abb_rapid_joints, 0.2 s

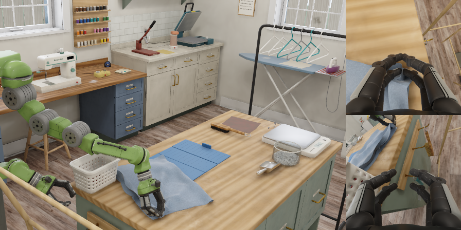R joints -51 -46 80 60 -4 -45 155, 444 180 936, 66 53 -53, 28 -83 -48, 28, tips 19 -22 146, 18 22 147, -18 22 147, -18 -22 147. L joints 18 51 19 20 35 -73 77, 789 363 933, 51 -8 -85, -20 -98 -3, 0, tips 18 2 147, 18 -7 148, -18 -10 145, -18 5 143. Torso joints 729. Camera 1706 -711 1924, -58 73 -36, 77 64 5
T_ROB_R: MoveAbsJ [-50.9,-45.6,80.5,60.1,-4.1,-45.1,155.3], vmax, fine, tool0;
T_ROB_R: g_MoveTo 27.9;
T_ROB_R: Set_thumb [18.6,-22.0,146.3];
T_ROB_R: Set_index [18.4,22.0,146.5];
T_ROB_R: Set_middle [-18.4,22.2,146.5];
T_ROB_R: Set_ring [-18.4,-22.2,146.5];
T_ROB_L: MoveAbsJ [17.6,51.2,18.7,20.1,35.3,-73.1,76.6], vmax, fine, tool0;
T_ROB_L: g_MoveTo 0.0;
T_ROB_L: Set_thumb [18.4,2.1,147.0];
T_ROB_L: Set_index [18.4,-6.6,148.5];
T_ROB_L: Set_middle [-18.4,-10.0,145.4];
T_ROB_L: Set_ring [-18.4,4.8,143.1];
Set_torso [729.0];

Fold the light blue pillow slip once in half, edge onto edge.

T_ROB_R: MoveAbsJ [-50.8,-45.5,80.4,60.1,-4.1,-45.1,155.3], vmax, fine, tool0;
T_ROB_R: g_MoveTo 28.3;
T_ROB_R: Set_thumb [18.6,-21.8,146.3];
T_ROB_R: Set_index [18.4,21.9,146.6];
T_ROB_R: Set_middle [-18.4,22.1,146.6];
T_ROB_R: Set_ring [-18.4,-22.1,146.6];
T_ROB_L: MoveAbsJ [18.0,53.2,16.0,19.3,35.2,-71.5,75.2], vmax, fine, tool0;
T_ROB_L: Set_thumb [18.4,-32.3,121.5];
T_ROB_L: Set_index [18.4,42.4,106.6];
T_ROB_L: Set_middle [-18.4,30.0,115.5];
T_ROB_L: Set_ring [-18.4,-31.4,115.4];
